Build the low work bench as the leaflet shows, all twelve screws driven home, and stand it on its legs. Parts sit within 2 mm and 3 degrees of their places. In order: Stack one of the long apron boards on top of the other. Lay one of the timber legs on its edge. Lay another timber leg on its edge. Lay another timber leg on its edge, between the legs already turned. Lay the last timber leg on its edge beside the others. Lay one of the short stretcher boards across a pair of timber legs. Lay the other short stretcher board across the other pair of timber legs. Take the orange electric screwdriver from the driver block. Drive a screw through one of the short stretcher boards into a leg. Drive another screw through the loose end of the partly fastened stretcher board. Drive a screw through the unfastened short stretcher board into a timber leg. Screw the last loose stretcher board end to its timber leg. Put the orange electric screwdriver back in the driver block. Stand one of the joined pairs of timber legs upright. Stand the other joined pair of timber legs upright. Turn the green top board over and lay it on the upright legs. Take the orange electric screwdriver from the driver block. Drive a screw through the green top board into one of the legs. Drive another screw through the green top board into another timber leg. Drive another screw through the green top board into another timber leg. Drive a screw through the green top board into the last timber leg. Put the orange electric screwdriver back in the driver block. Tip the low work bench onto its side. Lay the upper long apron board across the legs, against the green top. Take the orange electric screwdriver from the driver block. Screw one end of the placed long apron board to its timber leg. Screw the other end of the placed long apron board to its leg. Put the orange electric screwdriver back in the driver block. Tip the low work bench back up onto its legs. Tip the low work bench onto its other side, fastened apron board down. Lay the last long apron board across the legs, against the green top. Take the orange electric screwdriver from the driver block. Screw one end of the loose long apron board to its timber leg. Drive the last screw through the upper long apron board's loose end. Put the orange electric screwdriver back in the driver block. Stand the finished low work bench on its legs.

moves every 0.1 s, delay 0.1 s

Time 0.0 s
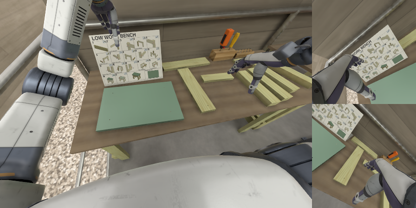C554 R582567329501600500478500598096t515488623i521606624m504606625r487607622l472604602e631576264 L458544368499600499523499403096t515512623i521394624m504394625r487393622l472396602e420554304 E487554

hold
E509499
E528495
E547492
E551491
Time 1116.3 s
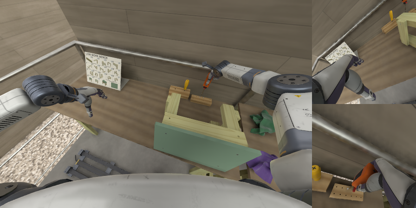C552 R600631410493599510553495585037t514519628i521571628m502570630r490543556l478541551e601557306 L426601328499600499476499403096t515513623i521394624m504394626r488393621l472395602e360563247 E500552

R500500500
hold
hold
hold
R499502500
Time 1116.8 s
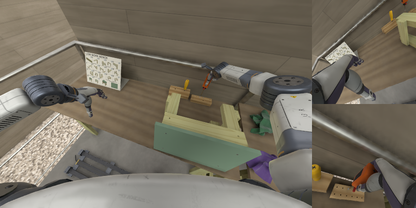C552 R600633411493599510553495584037t514519628i521571628m502570630r490543556l478541551e600558306 L426601328499600499476499403096t515513623i521394624m504394626r488393621l472395602e360563247 E500552

R499505501
R498508501
R499508501
R499507500
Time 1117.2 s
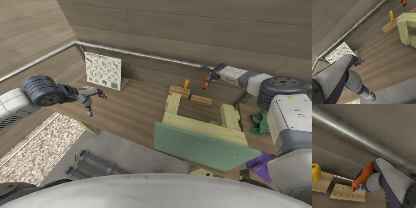C552 R599636411493599510553495584037t514519628i521571628m502570630r490543556l478541551e599560307 L426601328499600499476499403096t515513623i521394624m504394626r488393621l472395602e360563247 E500552

R500506500
R500505500
R500506499
hold
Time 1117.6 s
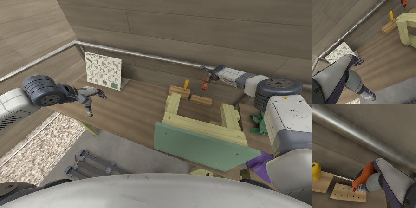C552 R600637412494599511553494584037t514519628i521571628m502570630r490543556l478541551e598562308 L426601328499600499476499403096t515513623i521394624m504394626r488393621l472395602e360563247 E500552

hold
hold
hold
hold
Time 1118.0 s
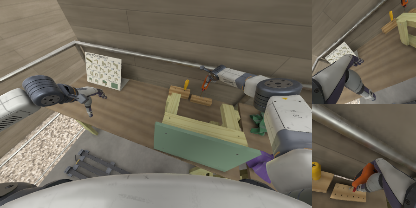C552 R599638412494599511553494584037t514518628i521571628m502570630r490543556l478541551e597562308 L426601328499600499476499403096t515513623i521394624m504394626r488393621l472395602e360563247 E500552

hold
hold
hold
hold
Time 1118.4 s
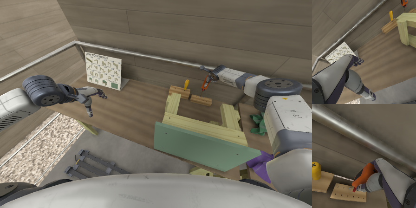C552 R599638412494599511553494584037t514519628i521571628m502570630r490543556l478541551e598562308 L426601328499600499476499403096t515513623i521394624m504394626r488393621l472395602e360563247 E500552

R500502499
R500499499
R501497499
R502495500
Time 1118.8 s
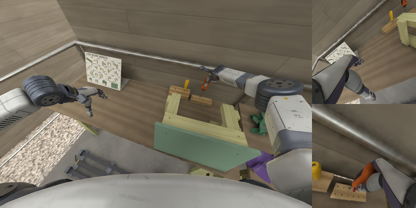C552 R599637411494599510553495585037t514519628i521571628m502570630r490543556l478541551e598562307 L426601328499600499476499403096t515513623i521394624m504394626r488393621l472395602e360563247 E500552

R501494500
R500492500
R499490499
R499488500
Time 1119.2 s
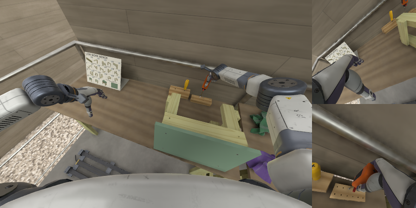C552 R600636411494599510553495584037t514518628i521571628m502570630r490543556l478541551e599561307 L426601328499600499476499403096t515513623i521394624m504394626r488393621l472395602e360563247 E500552

R500486500
R501485501
R501485501
R500484500
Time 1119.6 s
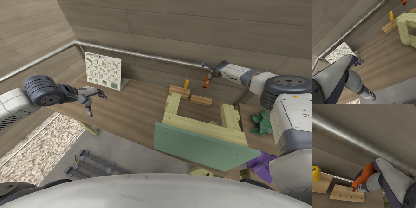C552 R600631411493599510553495584037t514518628i521571628m502570630r490543556l478541551e600558306 L426601328499600499476499403096t515513623i521394624m504394626r488393621l472395602e360563247 E500552

R500477499
R500471499e507481497
R500468499
R501471499
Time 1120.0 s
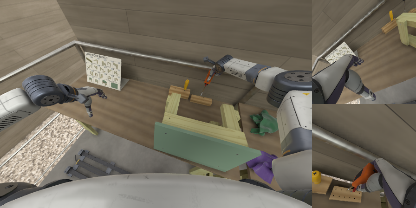C552 R600621411494599511553494584037t514518628i521571628m502570630r490543556l478541551e602553305 L426601328499600499476499403096t515513623i521394624m504394626r488393621l472395602e360563247 E500552

R501482499
R500493500
hold
hold
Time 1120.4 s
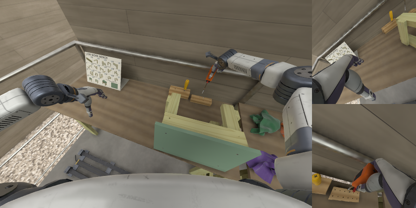C552 R600615411494599510553495584037t514518628i521571628m502570630r490543556l478541551e604549305 L426601328499600499476499403096t515513623i521394624m504394626r488393621l472395602e360563247 E500552

hold
hold
R497493496500498500500
R493487491501495500500
R486480484501490501500
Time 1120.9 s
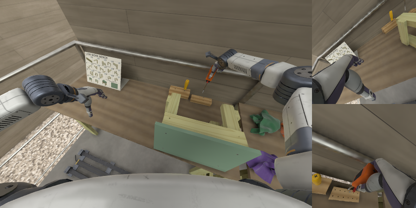C552 R600615411493599510553495585037t514518628i521571628m502570630r490543556l478541551e604549304 L426601328499600499476499403096t515513623i521394624m504394626r488393621l472395602e360563247 E500552

R479475477500485501500
R472468472500481501500
R469465468499478501500e524481475
R467464467499476502500
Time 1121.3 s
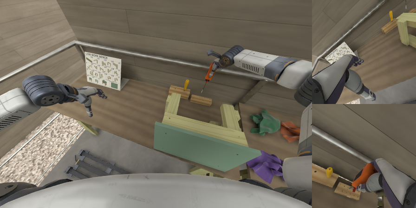C552 R592606403491599510536494593037t514518628i521571628m502570630r490543556l478541551e613544296 L426601328499600499476499403096t515513623i521394624m504394626r488393621l472395602e360563247 E500552

R467464466499476502500
R467465465498476502500
R467465465498476502500
R467465465498475502500
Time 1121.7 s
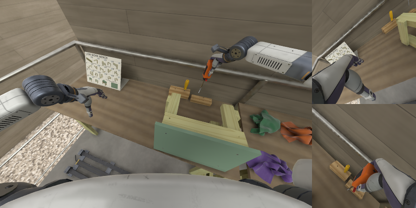C552 R579592389487599505505496600037t514518628i521571628m502570630r490543556l478541551e621538287 L426601328499600499476499403096t515513623i521394624m504394626r488393621l472395602e360563247 E500552

R468465466499476502500
R468463467499476502500e505490490
R466462466498476501500
R464462465498476501500
